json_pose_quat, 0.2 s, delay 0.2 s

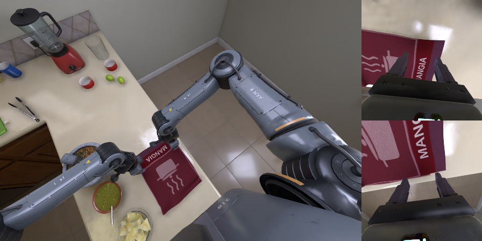R 362 -82 87, 0 -1 -100, 100 -2 0, 67. L 365 132 87, -1 0 -100, 100 -2 -1, 67. Base. Camera 205 -33 839, 29 -21 -93, -59 -81 0
{"right": {"position": [0.362, -0.082, 0.087], "rotation": [0.001, 0.713, 0.702, -0.003], "gripper": 0.067}, "left": {"position": [0.365, 0.132, 0.087], "rotation": [0.003, -0.714, -0.700, 0.002], "gripper": 0.067}, "base": [0.000, 0.000, 0.000]}

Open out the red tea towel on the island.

{"right": {"position": [0.412, -0.082, 0.082], "rotation": [0.000, 0.713, 0.702, 0.002], "gripper": 0.050}, "left": {"position": [0.415, 0.131, 0.082], "rotation": [0.003, -0.713, -0.701, 0.002], "gripper": 0.050}}
